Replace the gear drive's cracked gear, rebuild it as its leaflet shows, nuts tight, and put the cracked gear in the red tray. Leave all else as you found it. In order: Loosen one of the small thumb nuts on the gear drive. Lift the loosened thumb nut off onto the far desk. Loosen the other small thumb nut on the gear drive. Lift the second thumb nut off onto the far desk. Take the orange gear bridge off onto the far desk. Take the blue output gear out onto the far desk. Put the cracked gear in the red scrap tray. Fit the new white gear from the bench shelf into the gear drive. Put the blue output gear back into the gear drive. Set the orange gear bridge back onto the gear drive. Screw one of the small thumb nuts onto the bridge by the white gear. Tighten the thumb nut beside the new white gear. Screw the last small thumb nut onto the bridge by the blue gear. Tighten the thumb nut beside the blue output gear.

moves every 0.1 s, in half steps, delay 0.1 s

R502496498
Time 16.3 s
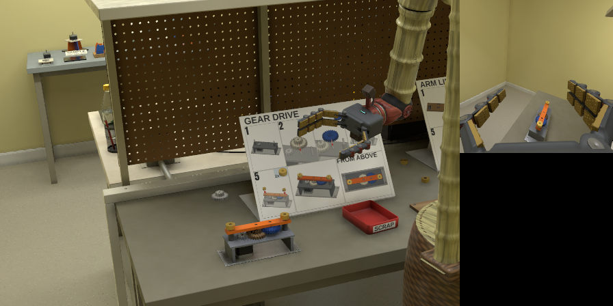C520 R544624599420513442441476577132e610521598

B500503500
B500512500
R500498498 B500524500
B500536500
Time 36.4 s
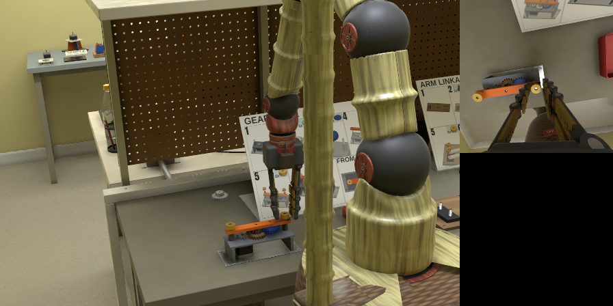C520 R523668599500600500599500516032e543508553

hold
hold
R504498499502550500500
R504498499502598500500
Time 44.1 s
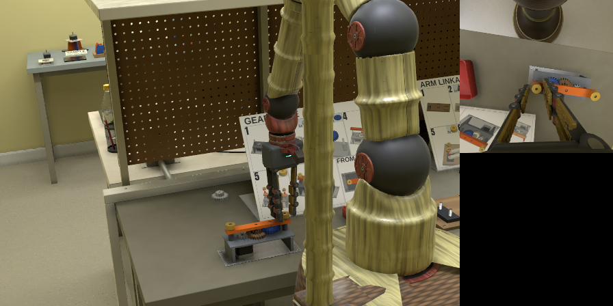C520 R523668599500600500406500465032e544509550

R502496498502618500500
R502498498500618500500
R502498500500618500500
R502498500500618500500
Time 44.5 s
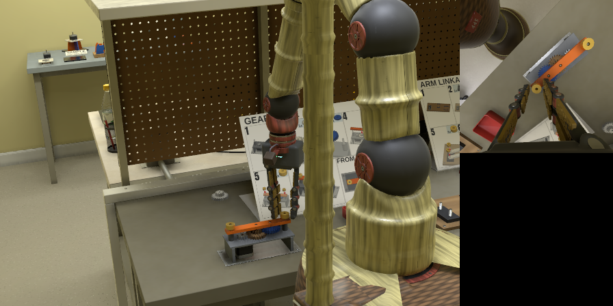C520 R523668599500600500414500551032e544509550

R502496498500620500500
R504496497500620498500
R504496499502618498500
R502498500502618500500
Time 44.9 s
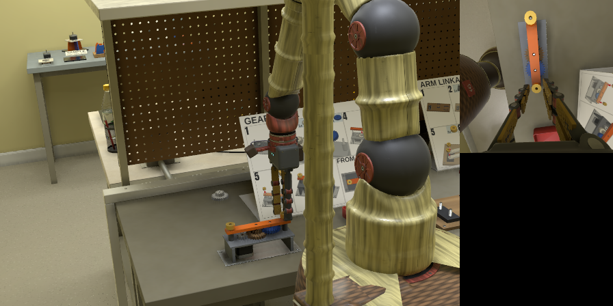C520 R523667599500600499486501599032e544509550

R502498498502618500481
R502496498500618500500
R502496500500610500500
R502498500500570500500
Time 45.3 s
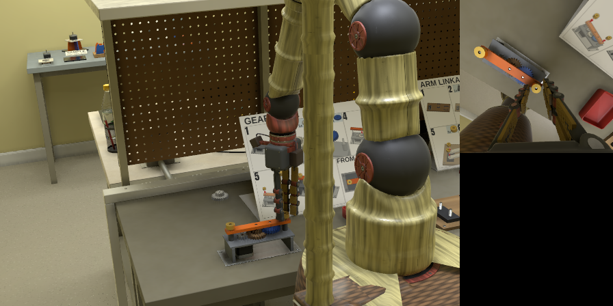C520 R523667599500600500568500573031e544509550

R502498500500516500500
R502498500502454500500
R504496499500404500500
R504496499500384500500
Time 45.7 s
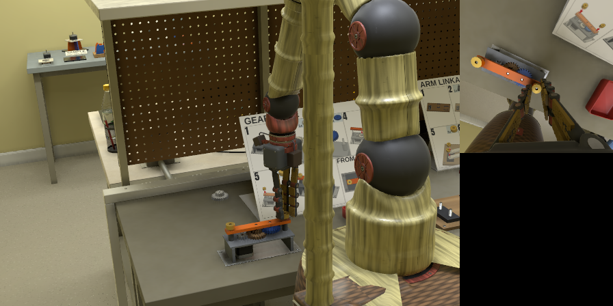C520 R522668599500600500565500576021e544509550

R504496499500380502500
R504496501500380502490
R504496501500380500500
R502496500500380500500
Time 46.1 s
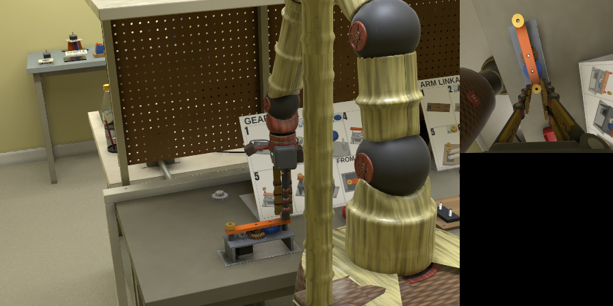C520 R523667599500600500481500598020e544509550

R502496500498380502500
R502496500498380500500
R502496500500382500500
R502496500500382502500
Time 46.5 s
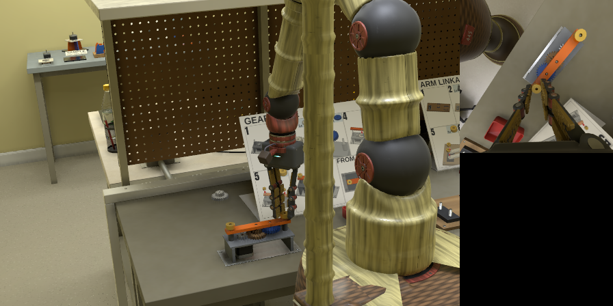C520 R523667599500600500411500546020e544509549

R502496500498382500500
R502496500498380500500
R502496500498380502500
R502496500500382502500
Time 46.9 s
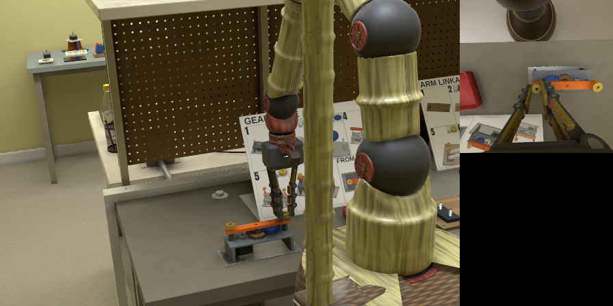C520 R523667599500600500409500459020e544509549

R502496498500382502500
R502496498498382502500
R504496497498382500500
R504496497498380500500
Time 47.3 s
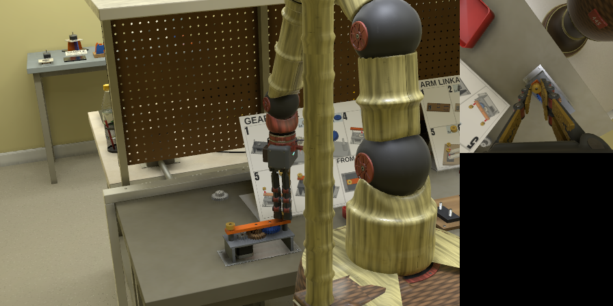C520 R523667599500600500474500403020e544509549

R504496497498380500500
R504496497498382500500
R504496497498382500500
R504496499498380500500
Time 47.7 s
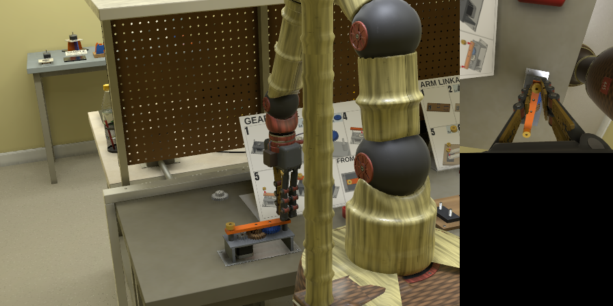C520 R522667599500600500560500420020e544509549

R504496499498380500512
R504496499500382500500
R504496499500390500500
R504496499500430500500
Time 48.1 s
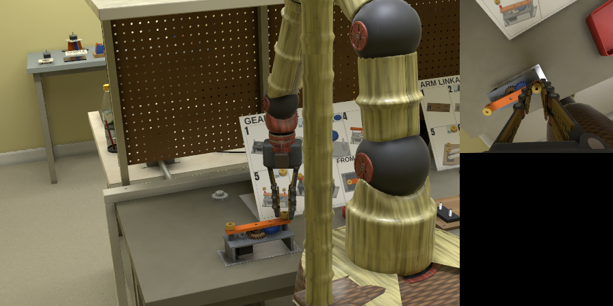C520 R522667599500600500600500496020e544509549

hold
hold
hold
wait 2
R504498499500550500500
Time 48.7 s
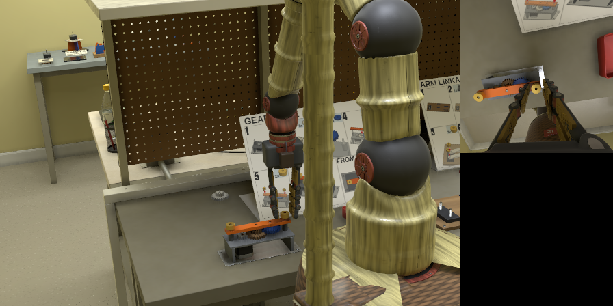C520 R523667599500600500599500516032e544509549

R504498499500598500500
R502498500500616500500
R502496498500618500500
R502496498502620500500
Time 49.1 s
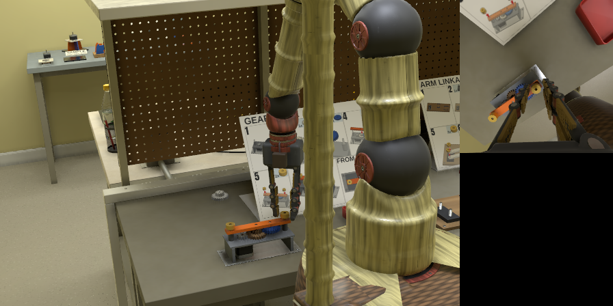C520 R523667599500600500591500459032e544510549

R502496498502620498500
R502498500500618498500
R502498500500618500500
R504498499502618500500
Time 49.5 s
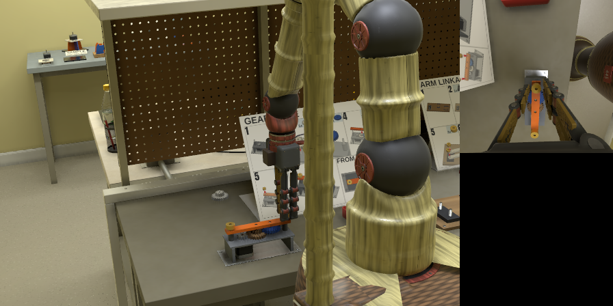C520 R523667599500600500525500403032e544510549

R504496497502618500500
R502496498500618500500
R502496500500620500500
R502498500500620500500
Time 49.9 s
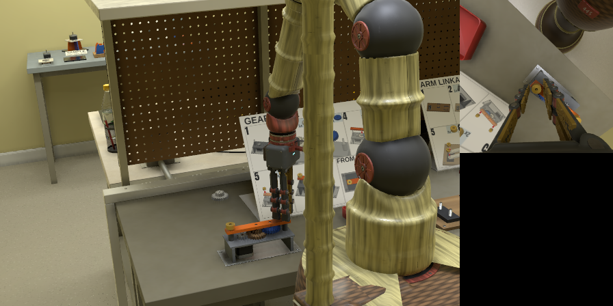C520 R523667599500600500440500420032e545510548

R502498500500618500500
R502496500500618498500
R502496500500618498500
R502498498502618500500
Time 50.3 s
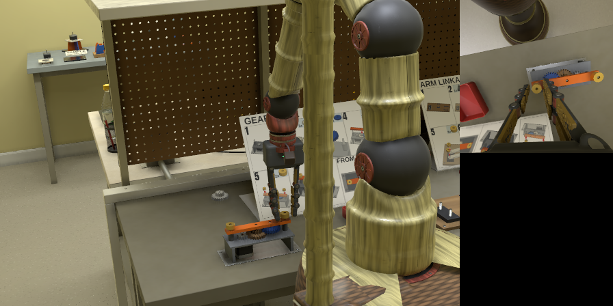C520 R523667599500600500400500497032e544510549

R502498498502618500481
R502496500500618500500
R502496500500610500500
R502498500500570500500
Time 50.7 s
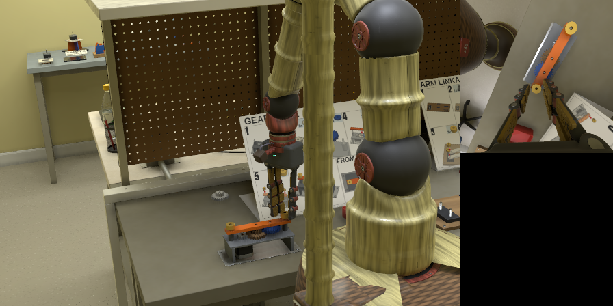C520 R523667599500600500435500576032e545510549

R502496498500516500500
R502496500500454500500
R502496500500406502500
R502494500500384502500
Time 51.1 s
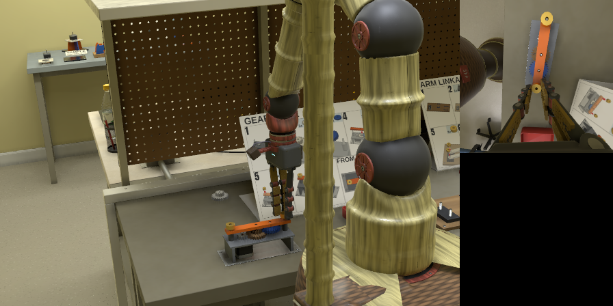C520 R523667599500600500448501585021e544510549

R502494500500380502490
R502494500500382502500
R502492498500382502500
R502492498500382500500
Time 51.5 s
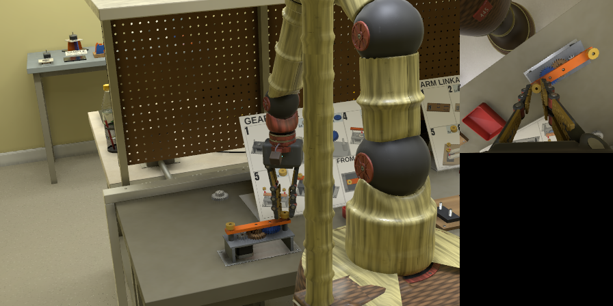C520 R523667599500600500401500514020e545510548

R504492497498382500500
R504490497498380500500
R504490497498380500500
R504490497498382500500
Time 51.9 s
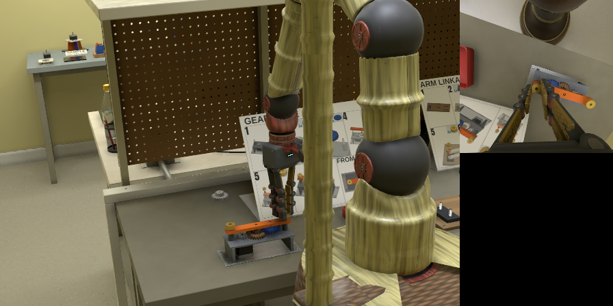C520 R522667599500600500427500431020e545510548

R504488499498382500500
R504488499498382500500
R504488499498382502500
R504492499500380502500
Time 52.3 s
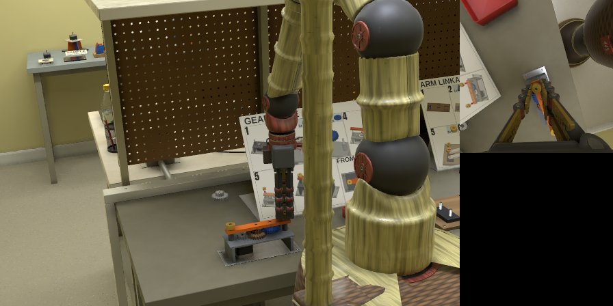C520 R522667599500600500508500400020e545509548

R504498499500380500500
R504498499500382500500
R504496499500382500500
R504496499500382500500
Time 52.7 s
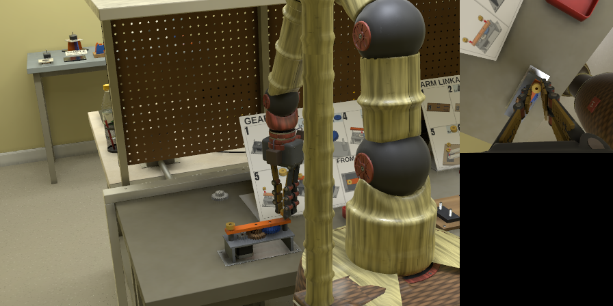C520 R523666599500600500583500444020e545509547

R504496499500390500500
R504496499500430500500
R504496499500474500500
hold
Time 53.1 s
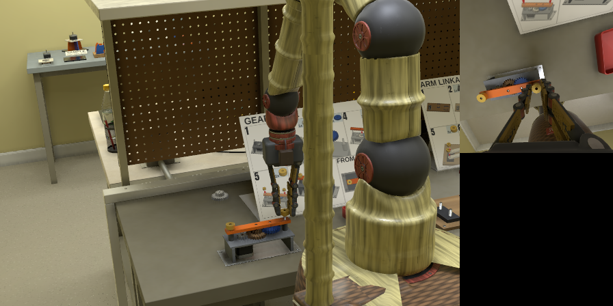C520 R523666599500600500599500515020e545509547

hold
R504482499500516500500
R506470501500534500500
R519472505502558500500
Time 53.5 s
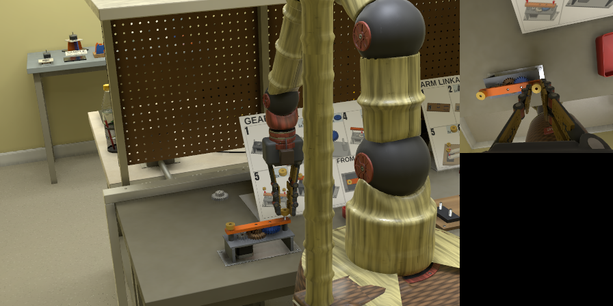C520 R523664599500600500599500513020e546509546

R534486506500580500500
R545494512500594500500
R549498516500600498500
R549500514500604498500
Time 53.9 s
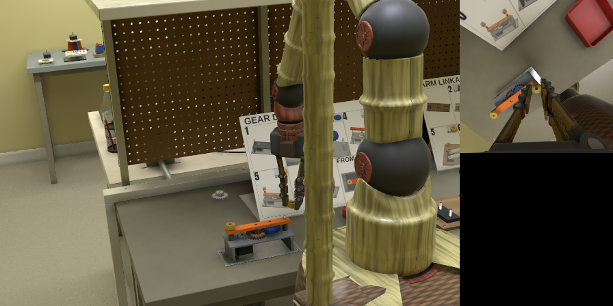C520 R529661601499600500591501458020e549507545

R547504512502604498500
R538512510502604498500
R530520507500604498500
R521530504500604498500
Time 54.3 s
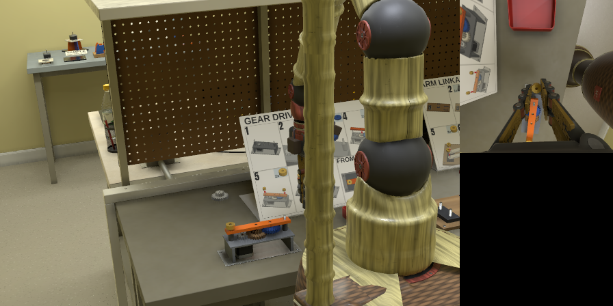C520 R538663604499600500534500406020e553508547

R515536503502604498500
R508542501502602498500
R504544497502598500500
R501540496500586500500
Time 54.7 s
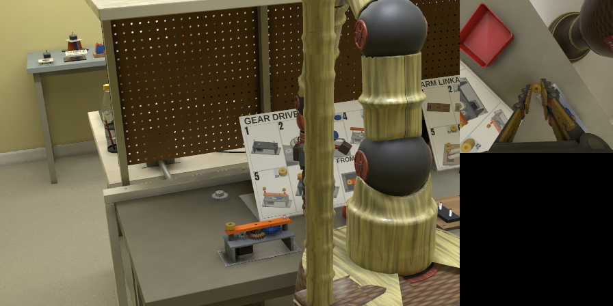C520 R542671605500600500458500409020e553512554

R502532498500570500500
R502522500502550500500
R501518496502530500500
R501516496500514500500
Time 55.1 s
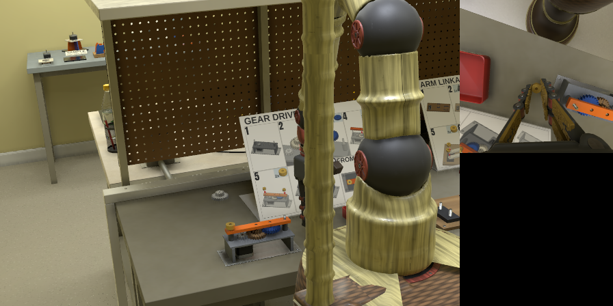C520 R542679605500600500418500443020e552517559

R500516498
R500518500
R502518498
R502516498
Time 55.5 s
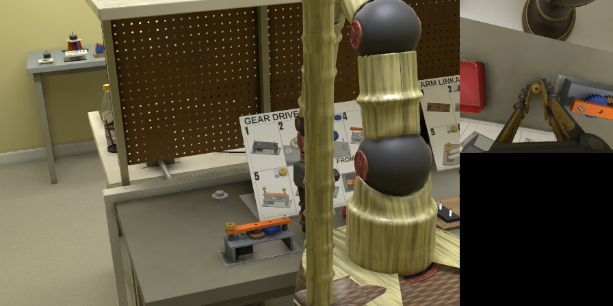C520 R542684605500600499414500448020e551520563

R502514498
R502508498
hold
hold
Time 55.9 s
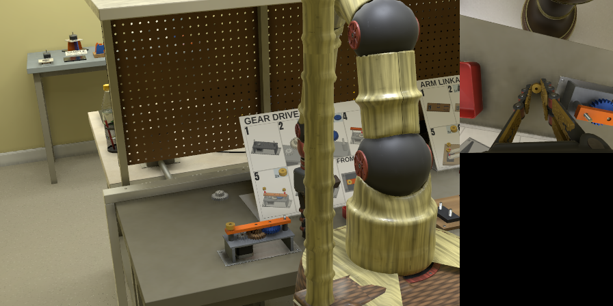C520 R542687605500600500414500448020e551523565

hold
hold
R500496500500500500516
hold
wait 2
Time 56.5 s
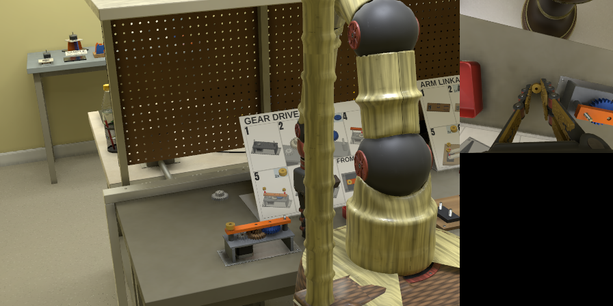C520 R542687605500600500414500448021e551522565

hold
hold
hold
hold
R502476498500506500500
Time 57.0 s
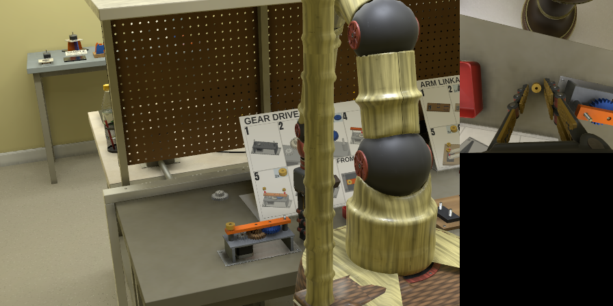C520 R542687605500600500414500448036e551522565

R502454498500518500500
R502434500502544500500
R500422500500568500500
R496410499500586500500
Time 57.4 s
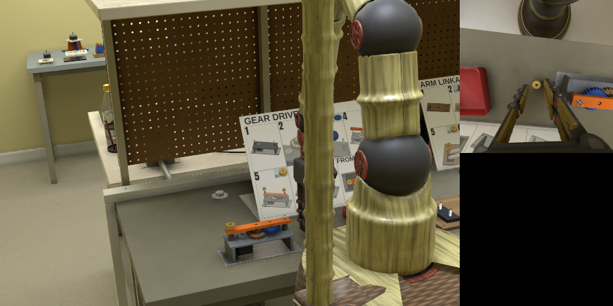C520 R542679605500600500407500463036e552517559

R489410496500598498500
R468428489500604498500
R444450483500606500500
R423474477498602500500
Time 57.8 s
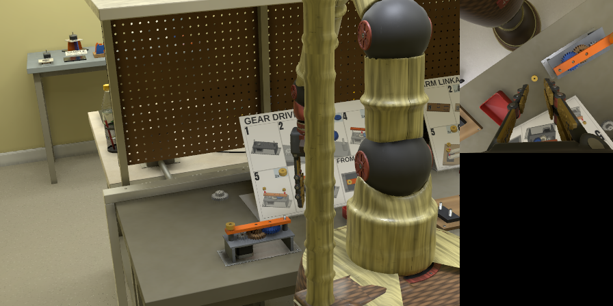C520 R538661604500600501406500533036e553507545

R412490473498598500500
R408498471500598500500
R408498471500598500500
R410498471500596502500
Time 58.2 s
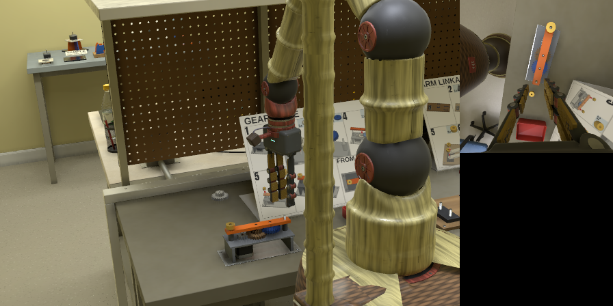C520 R520658598501600500454500589036e546506541

R410498471500596502500
R414498472500592502500
R421498475500584502500
R437502479500566502500
